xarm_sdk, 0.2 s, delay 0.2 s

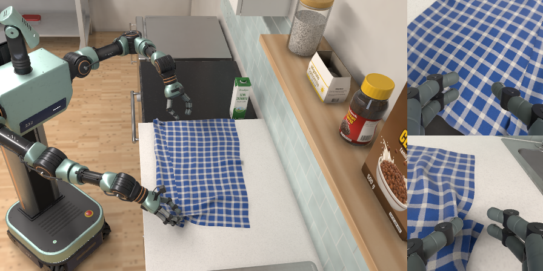R 834 19 961, 72 42 -55, 60 -77 20, 30, tips 0 -24 146, 12 23 147, -12 23 147. L 527 427 1018, 55 -10 -83, -31 -95 -9, 40, tips 0 29 145, 12 -28 147, -12 -28 147. Camera 1348 -702 2194, -38 62 -68, 80 59 9
right.set_servo_cartesian([833.7, 19.1, 960.6, 159.5, -54.3, 54.9])
right.set_gripper_position(199)
right.move_thumb(0.0, -23.9, 145.5)
right.move_index(11.5, 23.0, 146.7)
right.move_middle(-11.5, 22.5, 146.6)
left.set_servo_cartesian([526.8, 427.5, 1018.0, -174.1, -33.8, -21.2])
left.set_gripper_position(269)
left.move_thumb(0.0, 29.0, 145.4)
left.move_index(11.5, -27.9, 146.7)
left.move_middle(-11.5, -28.0, 146.7)

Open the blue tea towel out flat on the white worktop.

right.set_servo_cartesian([840.0, 20.4, 941.0, 161.4, -55.4, 53.4])
right.set_gripper_position(209)
right.move_thumb(0.0, -24.8, 145.3)
right.move_index(11.5, 23.7, 146.9)
right.move_middle(-11.5, 23.7, 147.0)
left.set_servo_cartesian([526.8, 427.6, 1018.1, -174.1, -33.9, -21.2])
left.set_gripper_position(271)
left.move_thumb(0.0, 29.1, 145.4)
left.move_index(11.5, -28.1, 146.8)
left.move_middle(-11.5, -28.3, 146.8)
